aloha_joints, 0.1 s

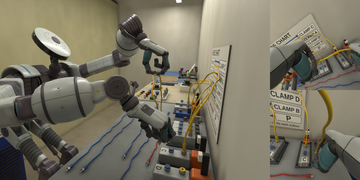R joints 123 55 -77 87 66 -61 61, 944 -329 117, 17 31 -94, 95 -31 7, 0, tips 24 42 133, 27 69 136, 9 56 79. L joints 144 6 -78 68 63 -92 61, 887 -152 332, 7 2 -100, -100 -6 -7, 0, tips 25 -47 133, 28 -65 135, 9 -56 79. Torso joints 280. Base. Camera 1027 -892 433, -30 93 -22, 95 32 1
[2.512, 0.097, -1.353, 1.178, 1.107, -1.608, 1.072, 0.00, 0.025, -0.047, 0.133, 0.028, -0.065, 0.135, 0.009, -0.056, 0.079, 2.153, 0.953, -1.345, 1.524, 1.148, -1.065, 1.059, 0.00, 0.024, 0.042, 0.133, 0.027, 0.069, 0.136, 0.009, 0.056, 0.079, 0.280, 0.000, 0.000, 0.000]

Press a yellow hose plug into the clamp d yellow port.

[2.530, 0.030, -1.366, 1.086, 1.103, -1.588, 1.062, 0.00, 0.025, -0.054, 0.130, 0.029, -0.058, 0.131, 0.009, -0.055, 0.079, 2.152, 0.956, -1.338, 1.471, 1.111, -1.083, 1.165, 0.00, 0.025, 0.052, 0.129, 0.029, 0.059, 0.130, 0.009, 0.055, 0.079, 0.279, 0.000, 0.000, 0.000]
